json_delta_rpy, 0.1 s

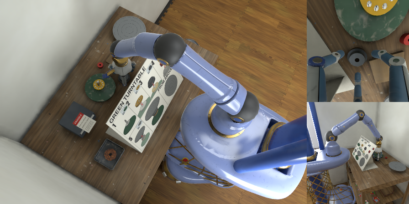R 566 -8 35, 0 0 -100, 61 -79 0, 76, tips 0 -46 146, 40 23 147, -40 23 146. Base. Camera 228 406 1231, 12 -29 -95, -88 -48 4

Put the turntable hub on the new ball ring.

{"arm": {"position": {"x": 0.1, "y": 0.1, "z": -5.6}, "grip": 0.54}}
